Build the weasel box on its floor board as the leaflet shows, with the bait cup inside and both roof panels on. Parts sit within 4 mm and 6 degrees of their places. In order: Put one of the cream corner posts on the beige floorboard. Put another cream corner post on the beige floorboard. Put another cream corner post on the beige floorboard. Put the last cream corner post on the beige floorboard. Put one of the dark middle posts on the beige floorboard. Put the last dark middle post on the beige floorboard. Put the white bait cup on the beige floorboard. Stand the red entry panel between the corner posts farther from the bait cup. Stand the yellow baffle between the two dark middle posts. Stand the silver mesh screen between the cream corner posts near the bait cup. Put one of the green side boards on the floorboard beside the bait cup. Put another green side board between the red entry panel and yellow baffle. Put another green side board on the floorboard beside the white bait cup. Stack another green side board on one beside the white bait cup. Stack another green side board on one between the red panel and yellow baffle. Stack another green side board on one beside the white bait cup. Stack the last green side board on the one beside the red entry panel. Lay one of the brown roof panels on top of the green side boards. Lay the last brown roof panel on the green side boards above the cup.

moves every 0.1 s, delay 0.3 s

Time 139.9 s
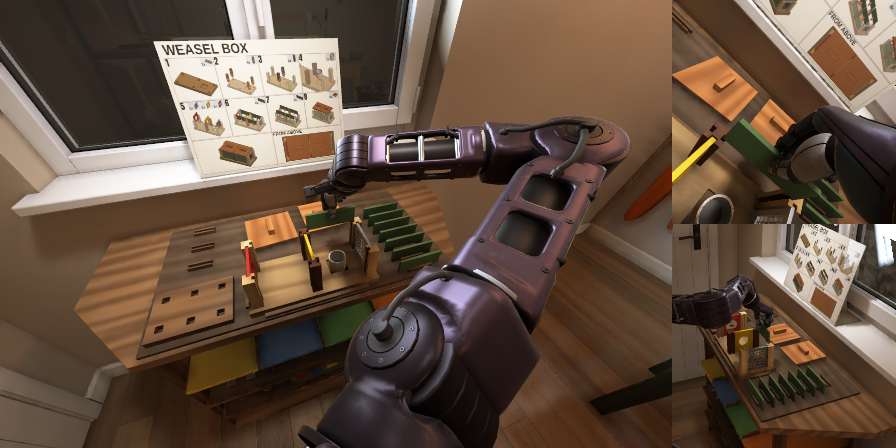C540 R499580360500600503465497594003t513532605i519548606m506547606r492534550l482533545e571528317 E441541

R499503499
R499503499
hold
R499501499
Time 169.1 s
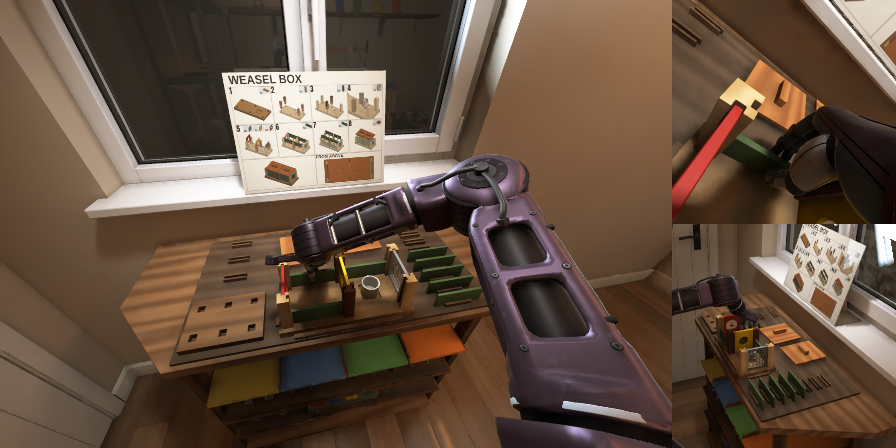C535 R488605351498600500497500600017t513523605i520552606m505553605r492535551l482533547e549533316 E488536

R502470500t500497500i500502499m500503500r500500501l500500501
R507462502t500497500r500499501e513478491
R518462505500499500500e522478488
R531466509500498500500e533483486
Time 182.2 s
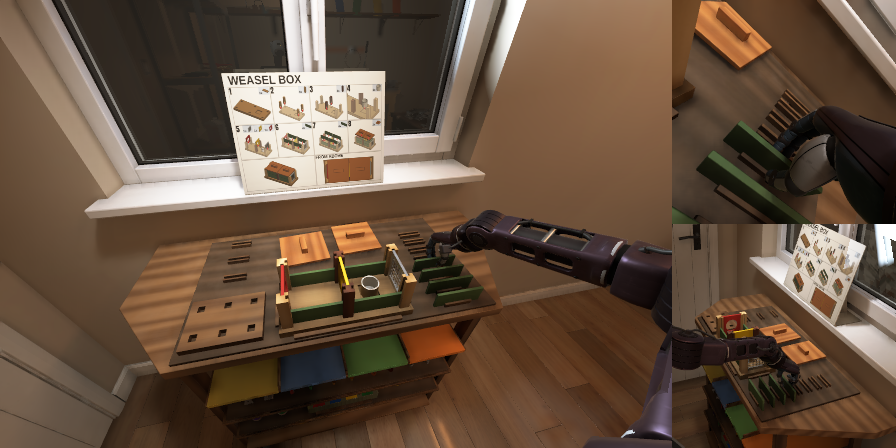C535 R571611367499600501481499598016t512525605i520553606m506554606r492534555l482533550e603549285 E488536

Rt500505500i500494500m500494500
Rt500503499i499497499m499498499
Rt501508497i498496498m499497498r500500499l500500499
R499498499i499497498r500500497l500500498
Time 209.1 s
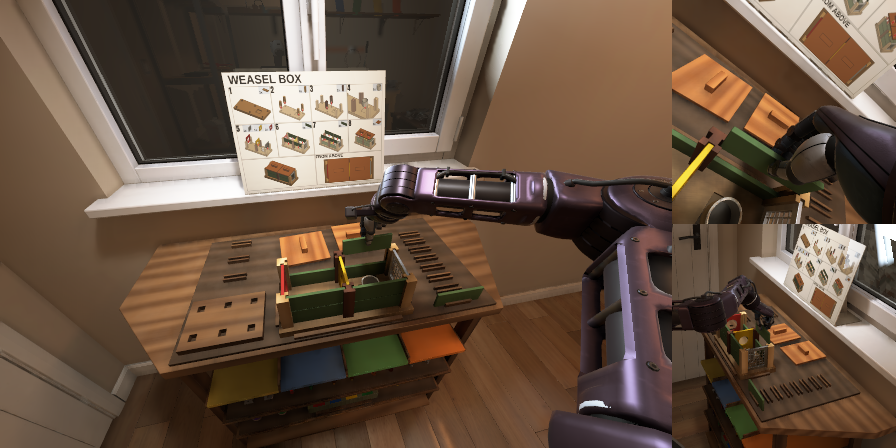C535 R521583356495600500489500599003t513532605i520546606m506548606r492535550l482534545e585533302 E488536

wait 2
R499500499
R499502499500500499500
R499503499
R499503499500500499500
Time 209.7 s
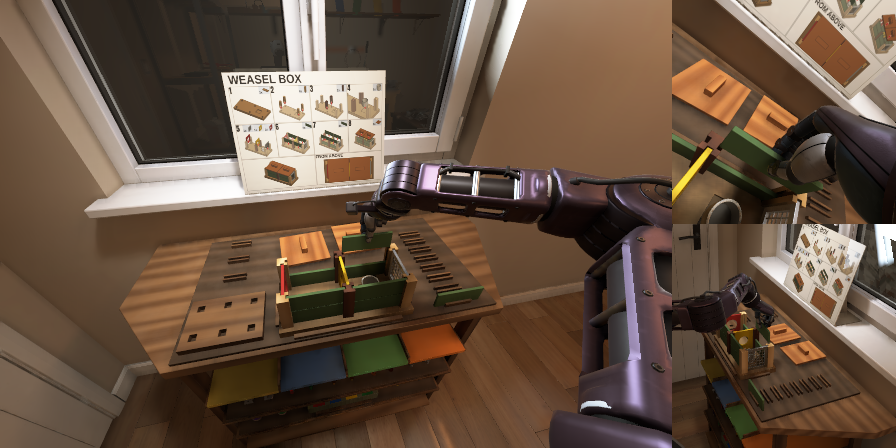C535 R521581356494600500490500600003t513532605i520546606m506548606r492535550l482534545e585533301 E488536

R499503499
R499503499
R499502499
hold
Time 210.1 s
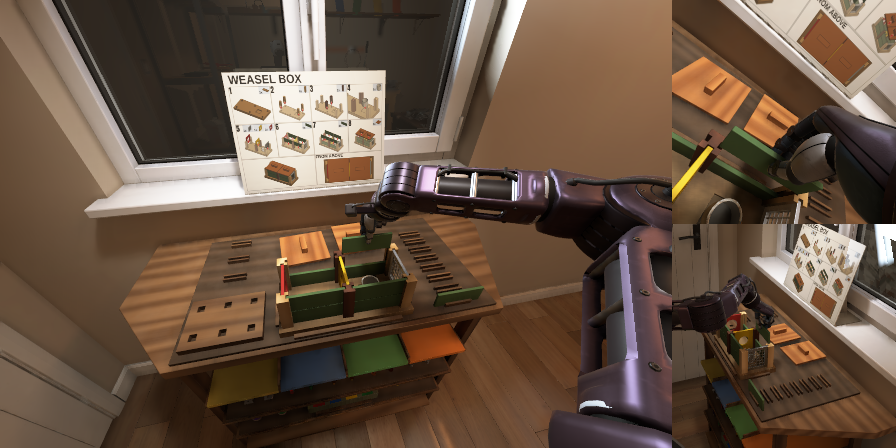C535 R521582356495600500490500600003t513532605i520546606m506548606r492535550l482534545e585533302 E488536

hold
hold
R499511499
R500522499
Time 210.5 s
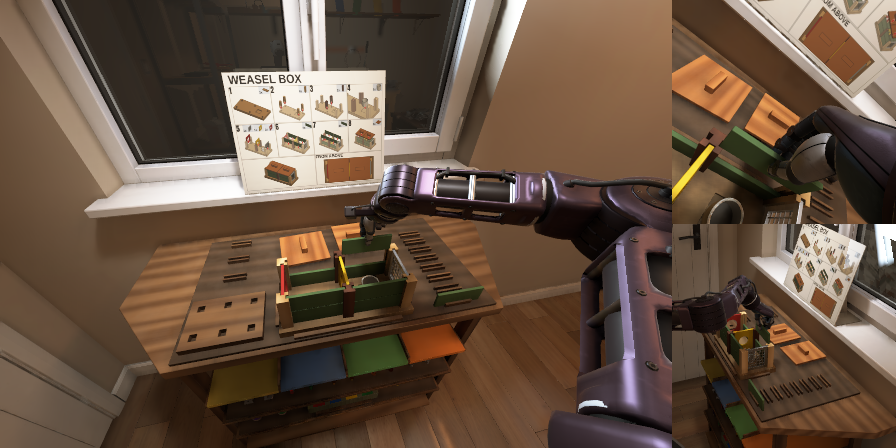C535 R521583356495600499490500599003t513532605i520546606m506548606r492535550l482534545e585534302 E488536

R500528499e499509503
R500524500t501506498i499496498m499498499
R499513499501499499500t500502500i500499500m500499500
Rt500499500i500501500m500501500
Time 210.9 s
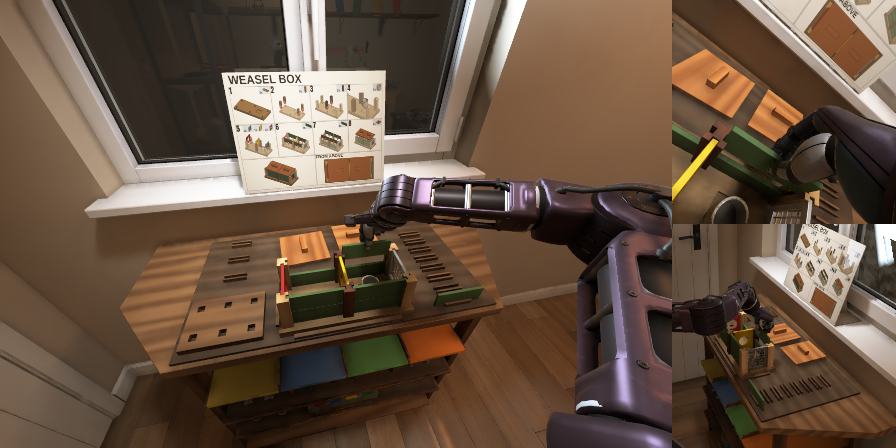C535 R521589356495600499490500600003t513532605i520546606m506548606r492535550l482534545e585536302 E488536

Rt500497500i500503500m500503500
Rt500495500i500505500m500505500
Rt500493499i499507499m500506499r500500502l500499502
Rt500496499m500503499r500500503l500499503
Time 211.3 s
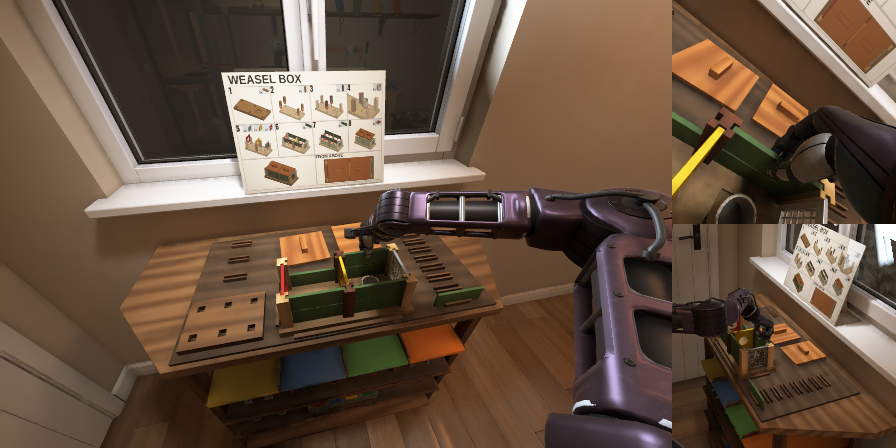C535 R521594356496600500489500599006t513530606i520548606m506549606r492535550l482534545e584537303 E488536

Ri500502500m500501500l500499503
Rl500500503
R499494499t500501500i500499500m500499500r499500502
R499485499
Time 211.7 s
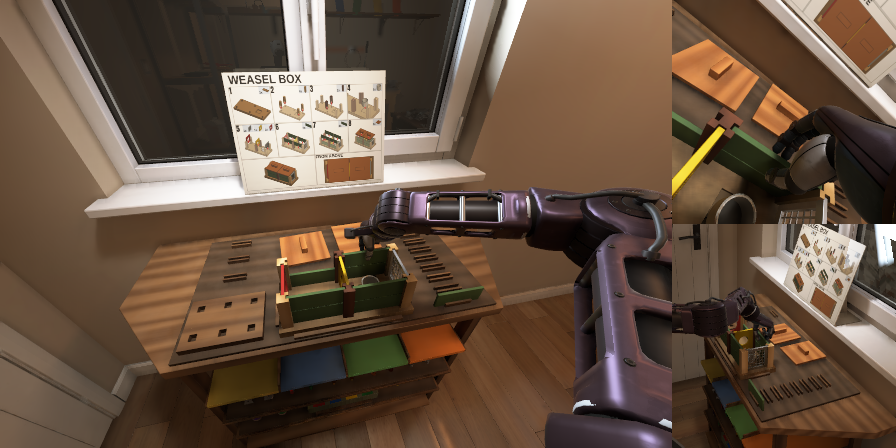C535 R521593356496600500489500599017t512524605i520554605m506554605r492535552l482533547e584537303 E488536

R506480496t500498500i500503500m500503500
R520482493t500497500i500503500r500499501
R534489489500499500500
R544496486500498499500
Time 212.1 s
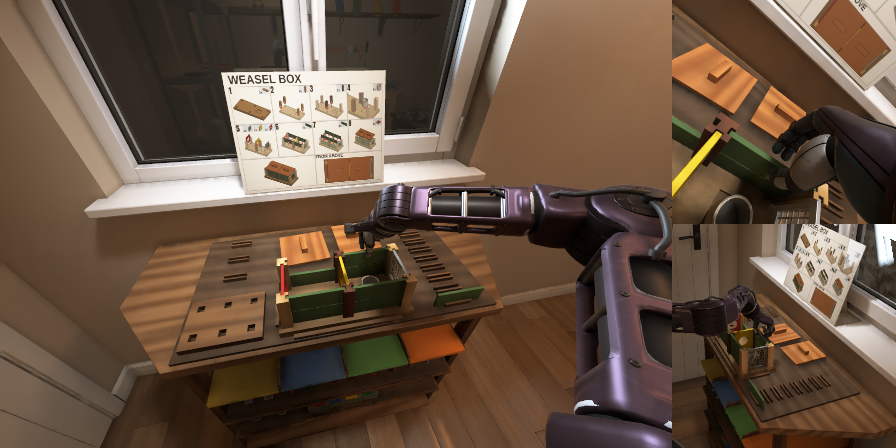C535 R521590356496600500489499599016t513525605i520553605m506554605r491535554l482533550e585536303 E488536

R547500484500497499500
R548502483500497499500
R549502483501497499500
R549502484501497498500
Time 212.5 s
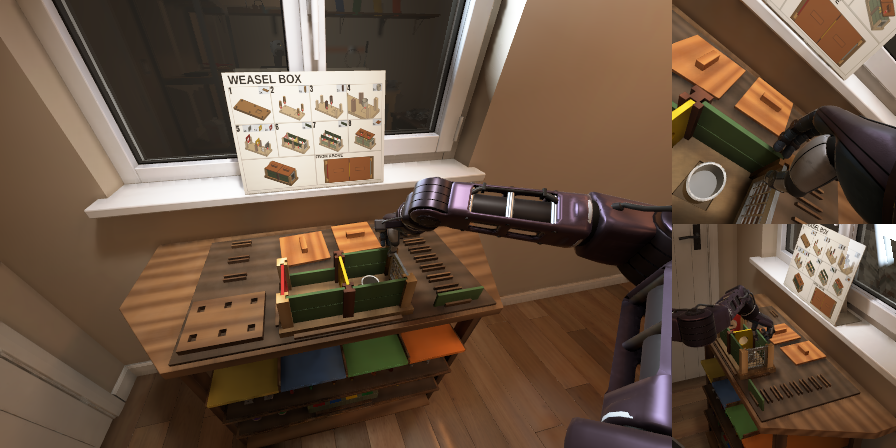C535 R535586352496600500488499599022t512522605i520556605m506557605r491534555l482533550e595538294 E488536

R549505485
R550509486500498499500
R547517487500498499500
R542526488
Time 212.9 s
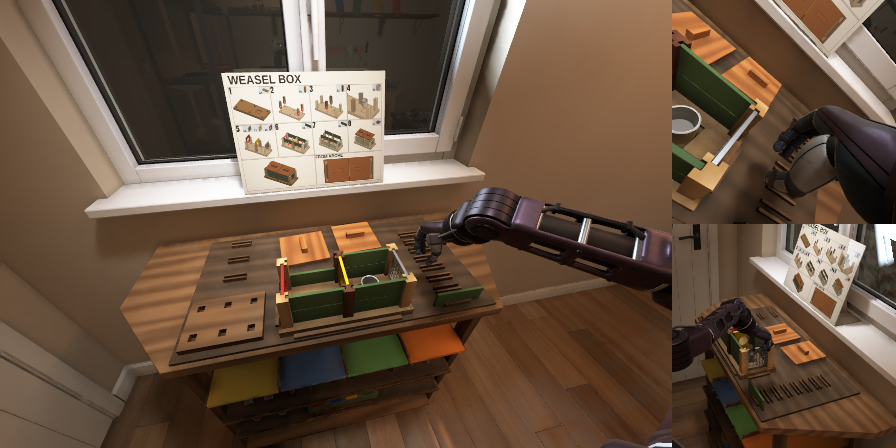C535 R555587346497600501483498599022t512522605i520556605m506557605r491534555l482533550e608545278 E488536

R530531490
R517531493500500499500
R506524497
R501513499
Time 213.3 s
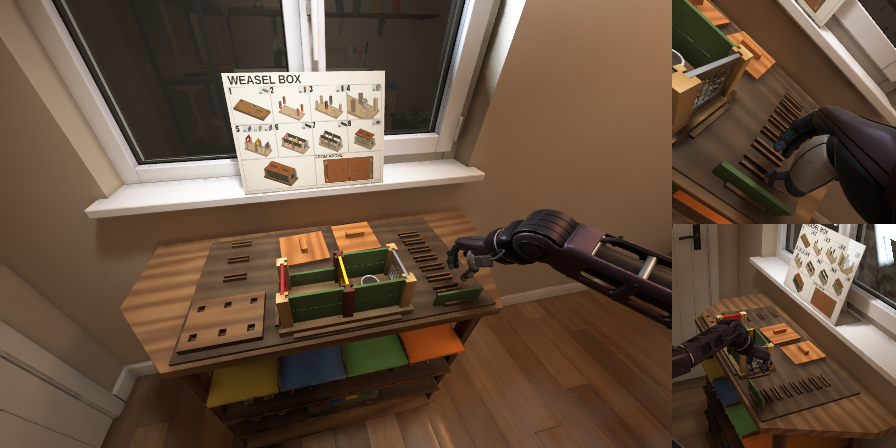C535 R574595341498600501481498598022t512522605i520556605m506557605r491534555l482533550e614553263 E488536

hold
hold
hold
R499508500
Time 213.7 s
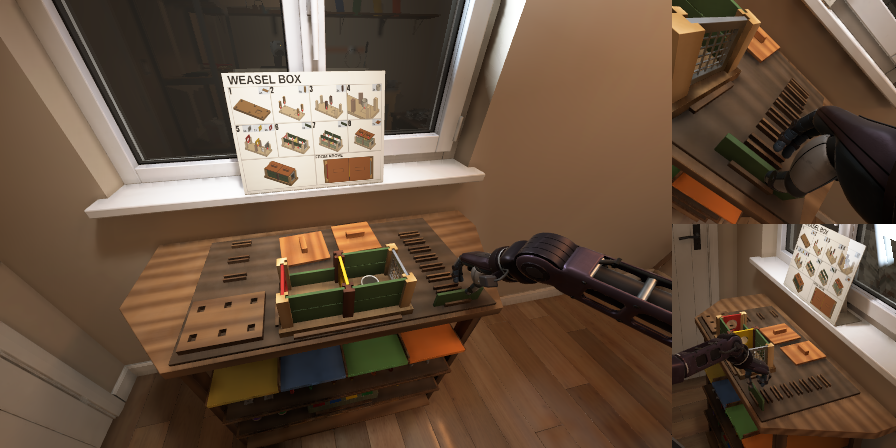C535 R577603340499600502481498598022t512522605i520556605m506557605r491534555l482533550e615555258 E488536

R499516499
R499518499
R499513499500499500500
R499507499
R499502500
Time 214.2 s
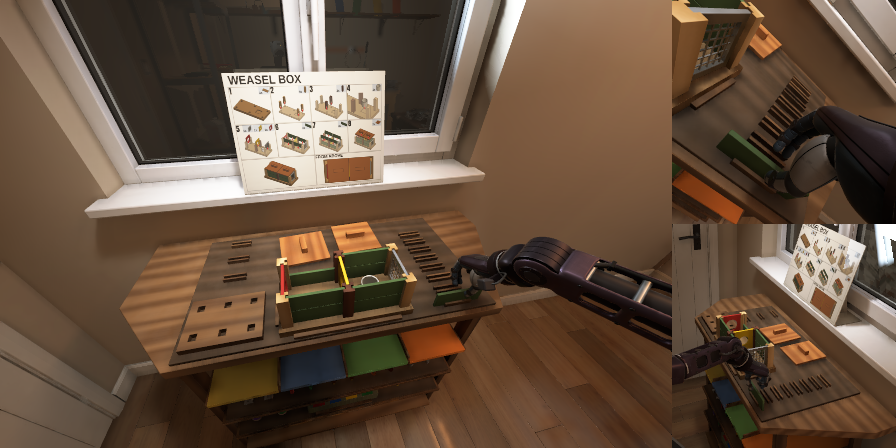C535 R577607340499600502481498598022t512522605i520556605m506557605r491534555l482533550e615555259 E488536

hold
Rt500506500i500494500m500495500
hold
Rt500506500i500494500m500494500
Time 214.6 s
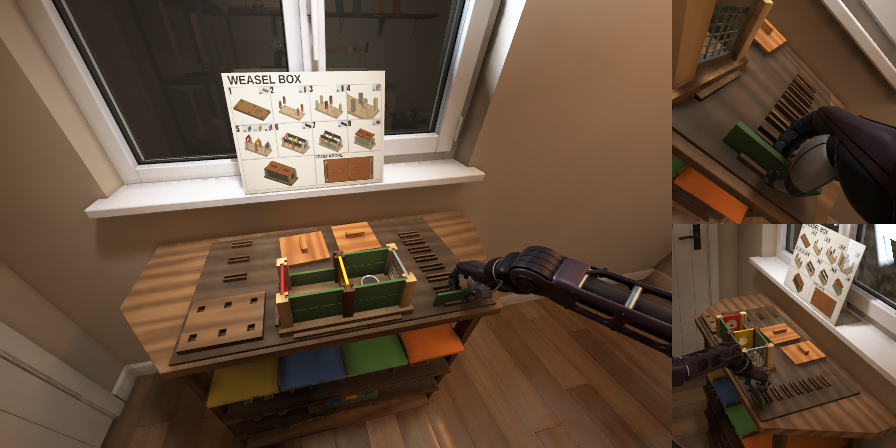C535 R577610340499600501480498598022t512522605i520556605m506557605r491534555l482533550e615555259 E488536

Rt500505500i500494500m500494500
Rt500505500i500494500m500494500
Rt500505500i500494500m500494500
Rt500500499i500498499m500494499
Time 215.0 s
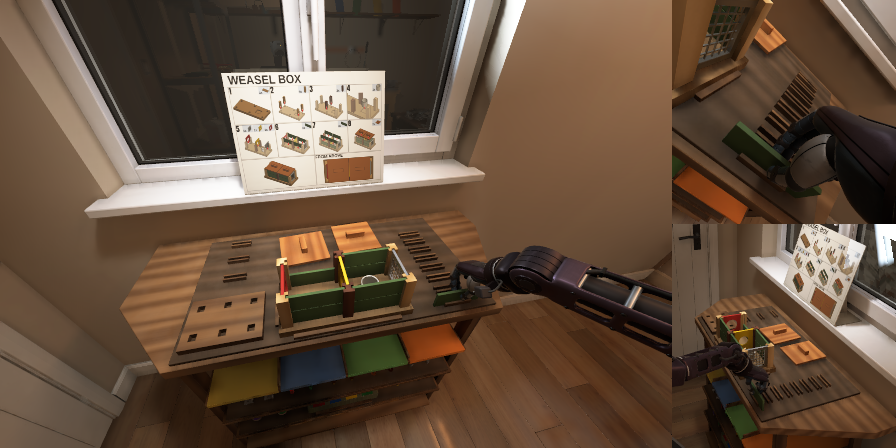C535 R577610340499600501480498598010t513528605i520550606m506551606r491534555l482533550e615555259 E488536

Rt500505498i499496498m499498498
Rt501510497i499496498m499498498r500500498l501500499
Rm499499499l501500498
R499498500t501508498r500500498
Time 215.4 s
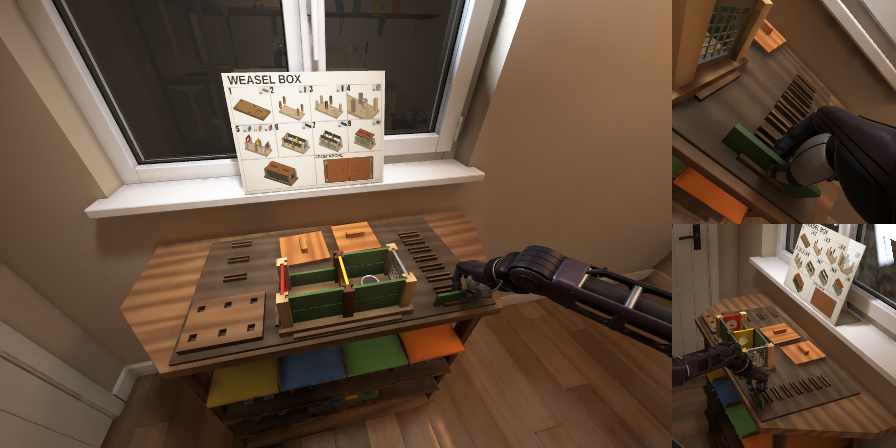C535 R577610340499600502480498598004t512529605i520546606m506546606r491534555l482533550e615555259 E488536

R499489500r500500498l500500498
R498478500
R496466499r500500498l500500498
R493458499
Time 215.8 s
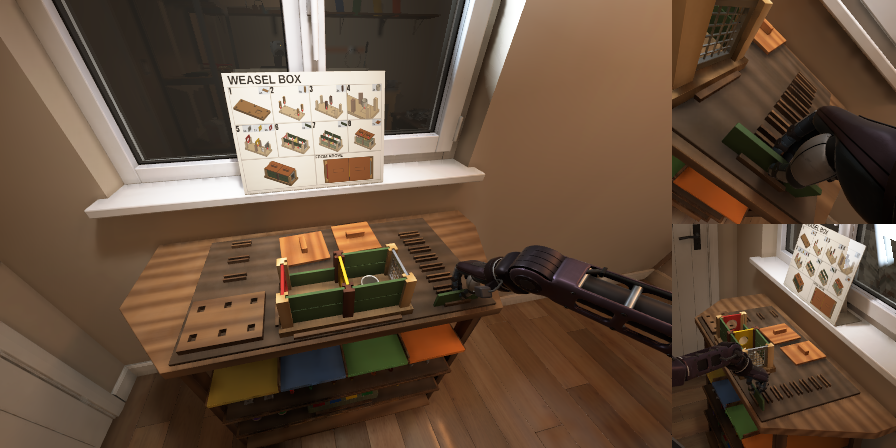C535 R577610340499600501480498598003t512531605i520546606m505547605r491534553l482533548e615555259 E488536

R485453501
R474453503
R463459504r500501499l500501499
R455467505499501500500
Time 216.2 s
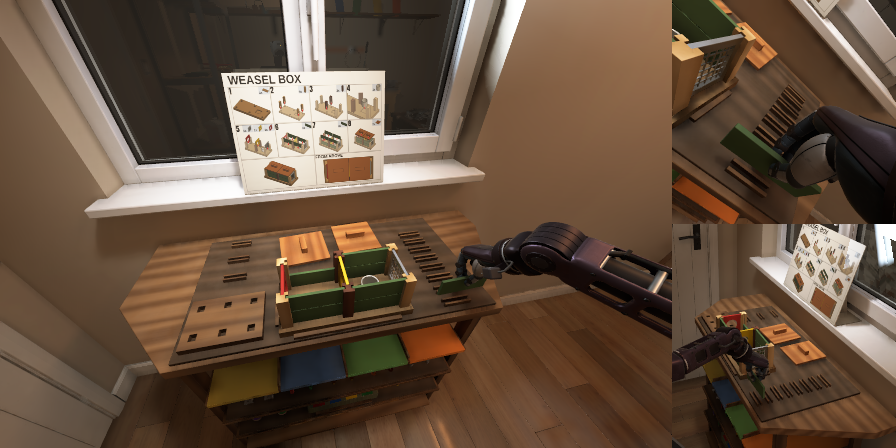C535 R575596340498600502481498598003t512531605i520546606m505547606r492534551l482533546e615555259 E488536

R449475506
R447482507500501500500e480471538
R445488508e476469538
R445492508e471470538
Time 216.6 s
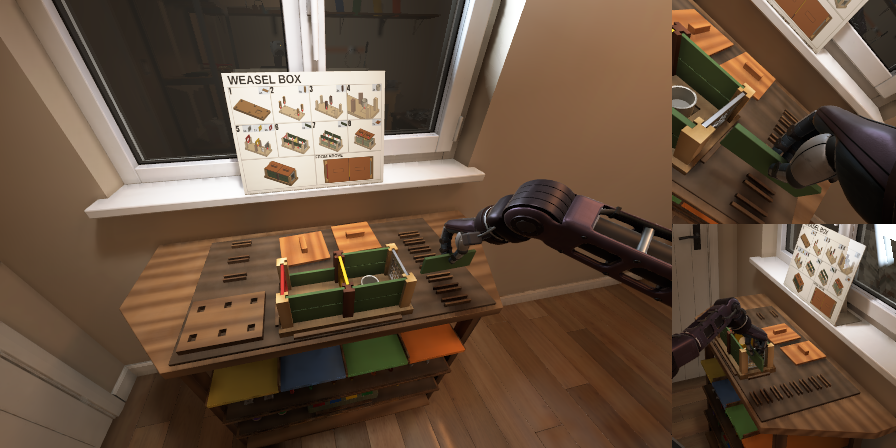C535 R560580341499600501481499598003t512531605i520546606m505547606r492535550l482534545e612549269 E488536

R443498507500501500500e466477540
R442501507e462477538
R441501505e457475535
R441501504500501500500e454476532
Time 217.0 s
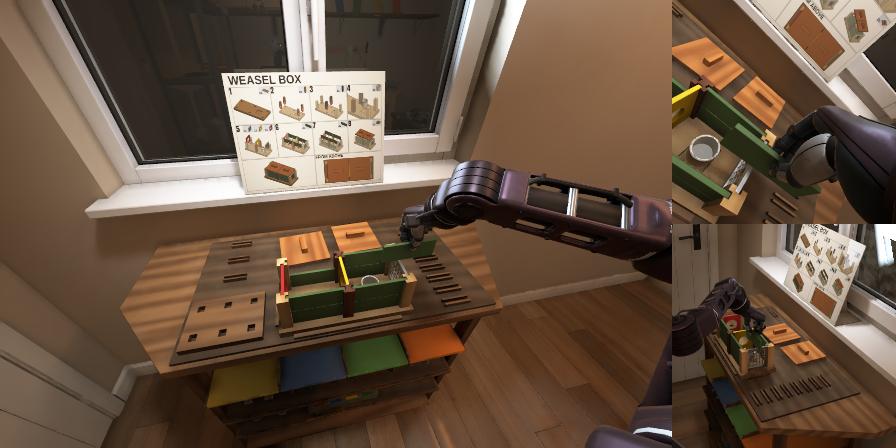C535 R539576345499600501482499598003t512531605i520546606m505547606r492535550l482534545e603538285 E488536

R442501504e450476528
R442502506e447478524
R442501507501501501500e446483521
R445502506e448492519
